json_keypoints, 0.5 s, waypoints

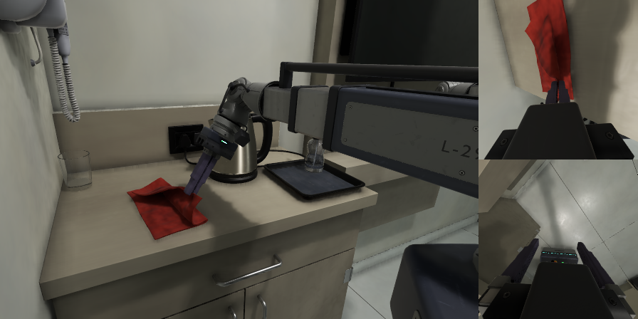R 784 64 18, 0 0 -100, 0 -100 0, 80. L 278 665 56, -41 36 -84, 66 -52 -54, 3. Camera -216 395 328, 90 29 -34, 32 -95 3
{"right": {"points": [784.1, 64.4, 138.2, 784.0, 114.2, 18.1, 784.0, 14.2, 18.3]}, "left": {"points": [327.0, 621.8, 156.6, 285.7, 658.6, 49.5, 270.7, 670.5, 61.8]}}

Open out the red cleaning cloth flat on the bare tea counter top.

{"right": {"points": [783.6, 64.7, 138.1, 783.5, 114.6, 18.1, 783.5, 14.6, 18.2]}, "left": {"points": [370.4, 582.8, 144.8, 348.4, 603.6, 28.3, 333.5, 615.6, 35.0]}}
